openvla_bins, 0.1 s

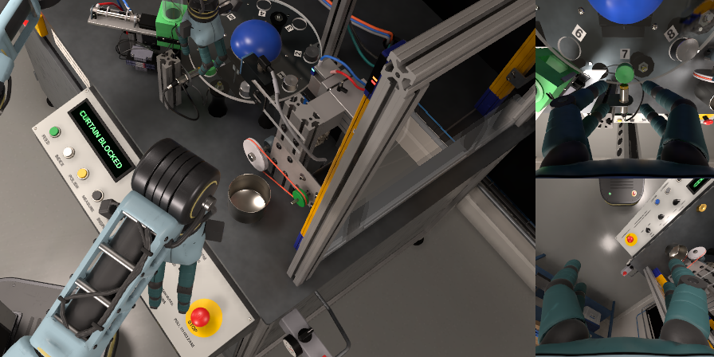R -117 102 774, -12 45 88, 14 -87 46, 112, tips 19 -66 131, 19 66 131, -19 66 131, -19 -66 131. L -141 -260 1231, -12 45 88, 59 75 -30, 45, tips 19 31 132, 19 -30 131, -19 -30 131, -19 31 131. Camera 1166, 12 -45 -89

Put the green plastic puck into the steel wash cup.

128 128 128 128 128 128 255 128 128 128 128 128 128 128 128 128 128 128 128 127 128 131 128 128 128 104 128 128 128 128 128 128 128 128 128 128 128 128
